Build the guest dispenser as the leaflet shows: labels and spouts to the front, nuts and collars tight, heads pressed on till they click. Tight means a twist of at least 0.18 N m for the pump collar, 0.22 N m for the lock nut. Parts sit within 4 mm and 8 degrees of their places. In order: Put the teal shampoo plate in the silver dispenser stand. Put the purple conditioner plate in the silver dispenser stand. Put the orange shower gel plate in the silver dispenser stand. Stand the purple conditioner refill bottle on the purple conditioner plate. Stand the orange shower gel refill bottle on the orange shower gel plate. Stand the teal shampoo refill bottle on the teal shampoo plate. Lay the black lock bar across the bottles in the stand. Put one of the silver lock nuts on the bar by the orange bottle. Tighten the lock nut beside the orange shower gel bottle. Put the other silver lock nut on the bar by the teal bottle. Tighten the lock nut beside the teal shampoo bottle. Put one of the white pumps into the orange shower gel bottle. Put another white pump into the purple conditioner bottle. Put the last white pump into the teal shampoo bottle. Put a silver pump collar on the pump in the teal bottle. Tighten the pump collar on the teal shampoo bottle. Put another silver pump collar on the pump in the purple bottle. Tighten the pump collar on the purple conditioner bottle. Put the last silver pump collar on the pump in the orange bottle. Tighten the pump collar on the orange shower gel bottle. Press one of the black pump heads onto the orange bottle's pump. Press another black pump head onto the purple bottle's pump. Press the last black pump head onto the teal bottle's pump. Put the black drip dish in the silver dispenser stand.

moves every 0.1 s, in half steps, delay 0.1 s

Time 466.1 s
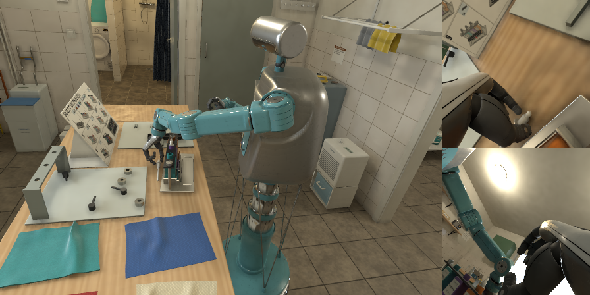C530 R493635565449537423479407469022t517521606i517572608m506544574e584655586 L437681518536592487593465513010t515472624i515436625m507456574e480607467

Lt500495500i500503500
hold
Lt500496500i500503500
Lt500497500i501503500
Lt500497500i501503500
Lt499499500i500503500
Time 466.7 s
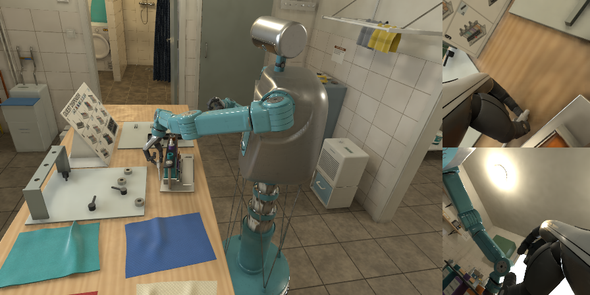C530 R493635565449537423479407469022t517521606i517572608m506544574e584655586 L438681518537592487593465513003t515467624i516440625m507456574e481607467

Lt500498500i500501500
Lt500493498i500505498m500500498
Lt502488496i502509496m500500497
Lt502488496i502510496
Lt501488496i502511496m500500497
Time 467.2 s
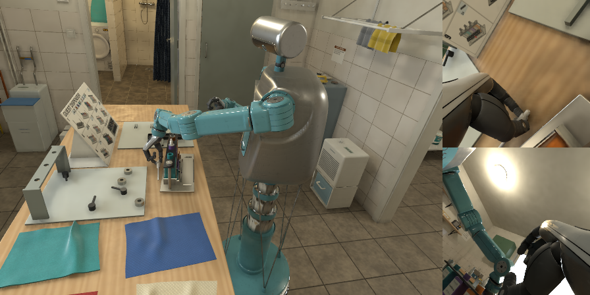C530 R493635565449537423479407469022t517521606i517572608m506544574e584655586 L438681518537592487593465513001t515465624i516442624m507456572e481607468

Lm500500497
Lm500500497
Lm500500497
hold
L498496499m500500497
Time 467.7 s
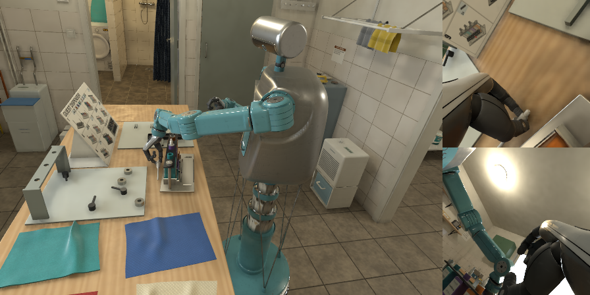C530 R493635565449537423479407469022t517521606i517572608m506544574e584655586 L438681518537592487593465513000t515464624i516442624m507456568e481607468

L498492499
L498488499m500500497
L497484500
L497484500m500500497
L497486500
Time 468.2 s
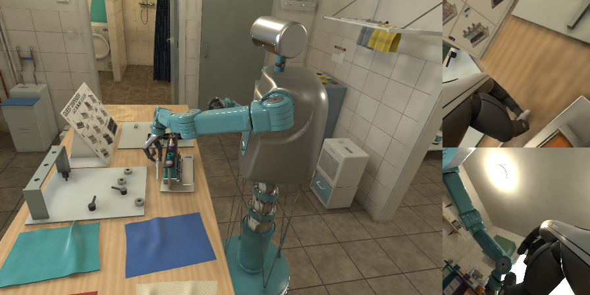C530 R493635565449537423479407469022t517521606i517572608m506544574e584655586 L437678518537592487593465513000t515464624i516442624m507456565e480606467

L497490500
hold
L500498500
hold
hold
L496490499
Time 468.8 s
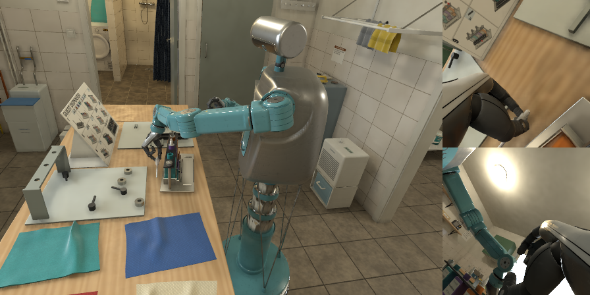C530 R493635565449537423479407469022t517521606i517572608m506544574e584655586 L437677518537592487593465513000t515464624i516442624m507456563e480605467

L491476498
L483454499
L478436498501502498500
L481422492505504497500
L487416484511506496500t502489497m500499500
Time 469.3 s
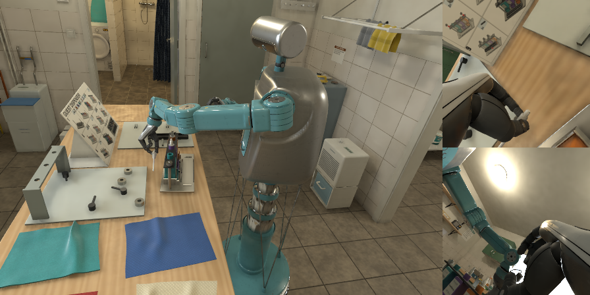C530 R493635565449537423479407469022t517521606i517572608m506544574e584655586 L433666517537592487593464512000t515464624i516442624m507456563e478600466

L494420476521510494500
L495428472528514492500
L494432469532516490500e493478418
L496436471532516490500
L497434469532514490500
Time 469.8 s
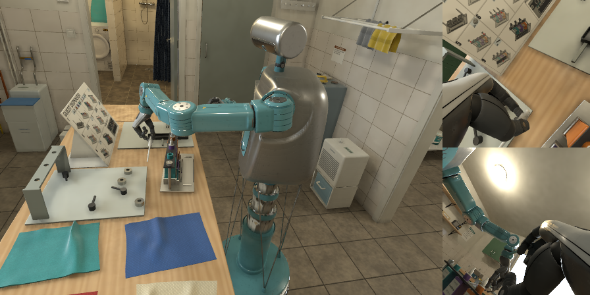C530 R493635565449537423479407469022t517521606i517572608m506544574e584655586 L431646511542591503591458493001t515464624i516442624m507455563e475593449

L497434469532514490500
L499436467532516490500
L503440466532516490500
L507446467532516490500
L510454469532516490500
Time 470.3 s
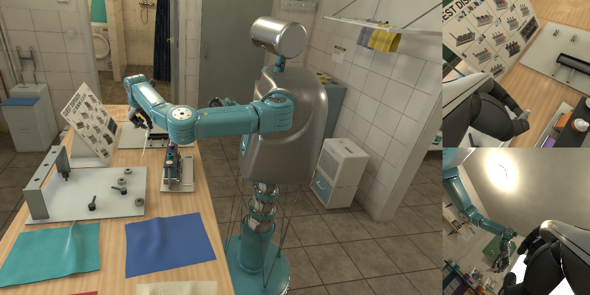C530 R493635565449537423479407469022t517521606i517572608m506544574e584655586 L432629503551583522584457468001t515464624i516442624m507455563e476591433

L512464473532516490500
L512472476532516490500
L512474476532514490500
L515476476532514490500
L516478474532516490500
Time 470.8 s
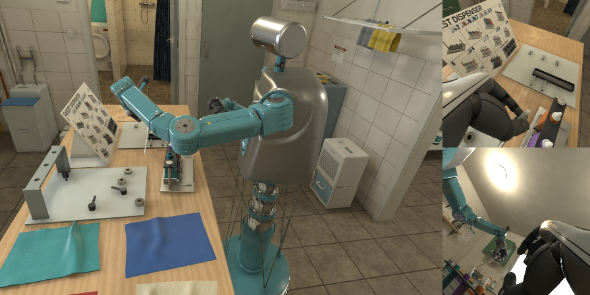C530 R493635565449537423479407469022t517521606i517572608m506544574e584655586 L436619497561570537575464445001t515464624i516442624m507455563e480595424

L518480476532516490500
L519480474530516492500e511516481
L519482474530516492500e511516483
L521480475532516490500
L522482477532516490500t502489496i501510497
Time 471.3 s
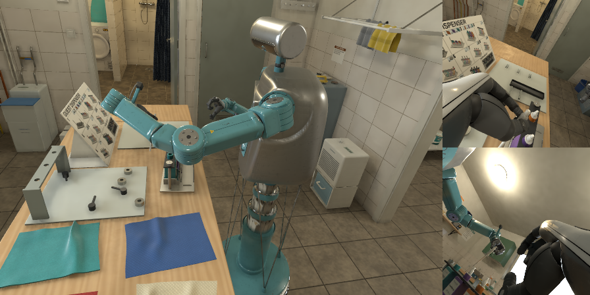C530 R493635565449537423479407469022t517521606i517572608m506544574e584655586 L441613491572553545563477426001t515464624i516442624m507455563e483600419

L528486479532516490500
L534494479532516490500
L545504480528514492500
L554510482524512494500
L547512487518510494500
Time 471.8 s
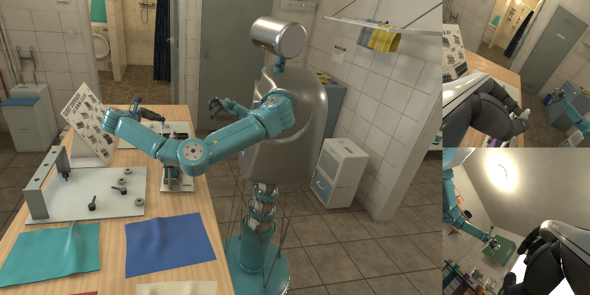C530 R493635565449537423479407469022t517521606i517572608m506544574e584655586 L451611485581535547551495414000t516463624i516441625m507455563e487608415

L532510493511506496500
L515504497505504497500
hold
hold
L502506501502500501500
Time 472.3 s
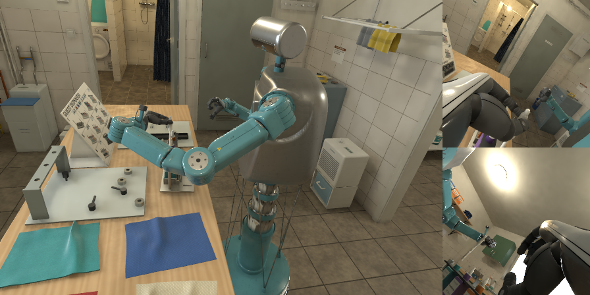C530 R493635565449537423479407469022t517521606i517572608m506544574e584655586 L457612484584529546548500412000t516463624i516441625m507455563e491613412

L505510504506500502500
L505516504506500502500
L503518505506500502500
L502524504
L500528503
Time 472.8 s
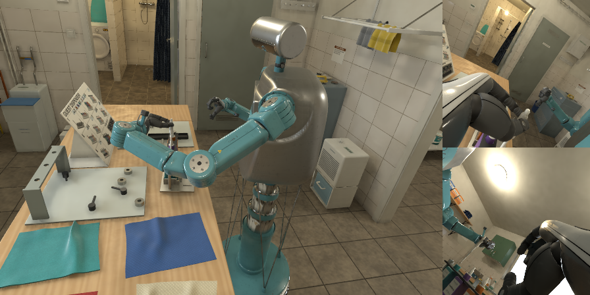C530 R493635565449537423479407469022t517521606i517572608m506544574e584655586 L458616485584529547548505412000t516463624i516441625m507455563e492616412

L498532499i502512496e504504501
L498536499
L498540499
L500542500
L500542503
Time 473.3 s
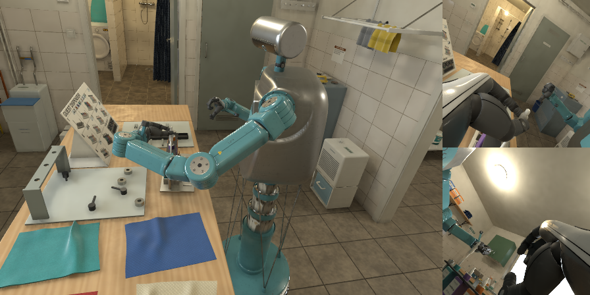C530 R493635565449537423479407469022t517521606i517572608m506544574e584655586 L457625485584528547548505412000t516464624i516442625m507455563e493618413

L502542504
L500540503
L500538500
L500534500
L500528500
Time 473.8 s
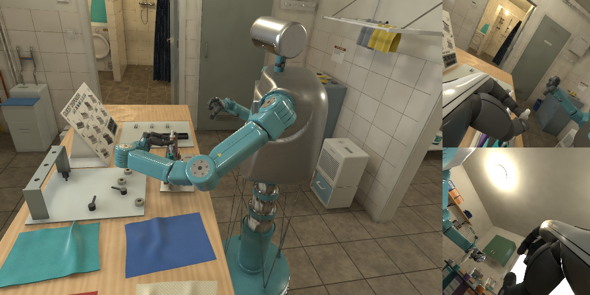C530 R493635565449537423479407469022t517521606i517572608m506544574e584655586 L458635485584528547548505412000t516464624i516442625m507455563e494622416

L500516500
hold
hold
hold
L495502496
L494502492
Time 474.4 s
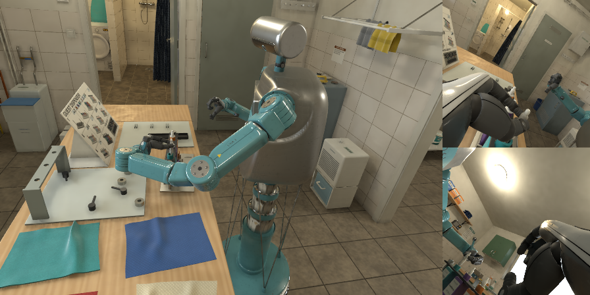C530 R493635565449537423479407469022t517521606i517572608m506544574e584655586 L457638485584529547548505412000t516464624i516442625m507455563e494623417

L495504493
L497506495
L500512497
L501516498
L500520500
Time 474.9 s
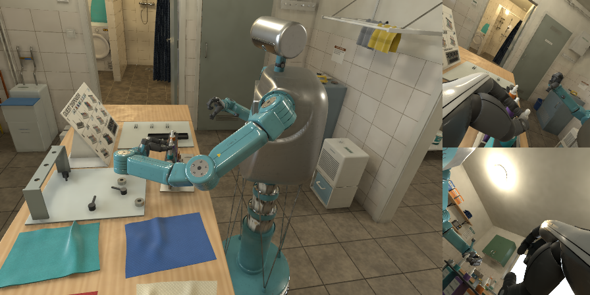C530 R493635565449537423479407469022t517521606i517572608m506544574e584655586 L457640484584529547548505412000t516464624i516442625m507455563e494623418

L498520499
L500518500
L499514502
L499510502
L500510500
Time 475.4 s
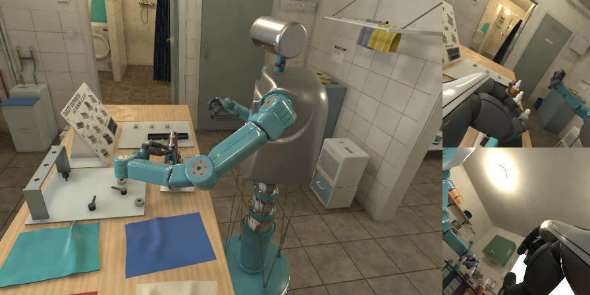C530 R493635565449537423479407469022t517521606i517572608m506544574e584655586 L456645484584529547548505412000t516464624i516442625m507455563e494625420

L500508500
L501506498
hold
L500502500
hold
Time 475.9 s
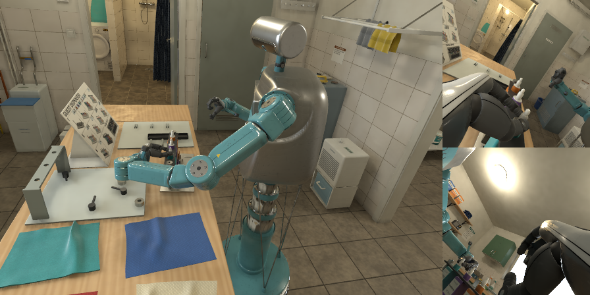C530 R493635565449537423479407469022t517521606i517572608m506544574e584655586 L456646484584529547548505412000t516464624i516442625m507455563e494625420

L500500500
Lt500490497
hold
L500502500
hold
hold
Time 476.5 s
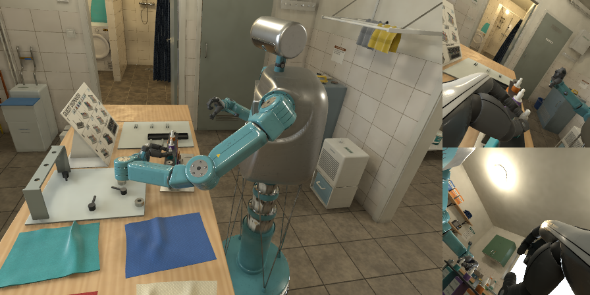C530 R493635565449537423479407469022t517521606i517572608m506544574e584655586 L456647484584529547548505412001t515464624i516442625m507455563e494625420

hold
Lt501495498i501506498
Lt499500500i500501500
Lt500501500i500499500
Lt500501500i500498500
Lt500502500i500498500
Lt500503500i500497500
Lt500506500i500494500m500502503
Li499495500m500503505
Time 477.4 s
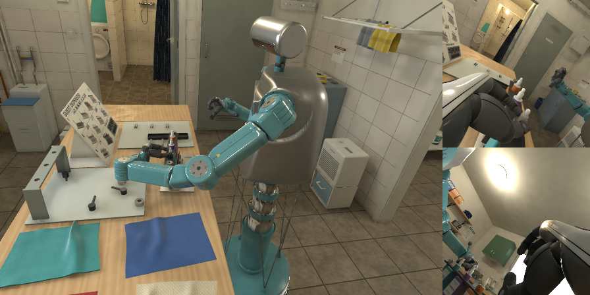C530 R493635565449537423479407469022t517521606i517572608m506544574e584655586 L456647484584529547548505412005t515467624i516439625m507455563e494625420

Lm499501507
Lm499499507
Lt500501500m500500504
Lm500501503
Lm500500502
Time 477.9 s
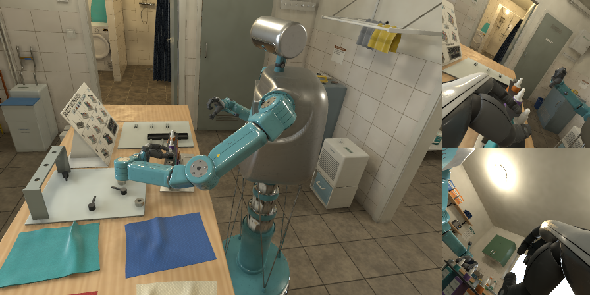C530 R493635565449537423479407469022t517521606i517572608m506544574e584655586 L456647484584529547548505412011t515472624i515434625m507457571e494625420

hold
Lm500499502
L498498499
L493494496
L485486490t500502500i500499500
L473478480497498503500
L465474470495496506500t500502500i500498500
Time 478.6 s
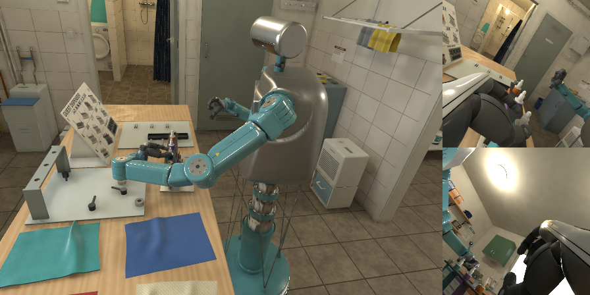C530 R493635565449537423479407469022t517521606i517572608m506544574e584655586 L454645482583529547548505412013t515473624i515433625m507457574e493624421

L469482469487492513500
L478494471479488519500t500502500i500498500e505474457
L483500470475488524500
L486502467475486524500t500502500i500498500
L486500467477486525500
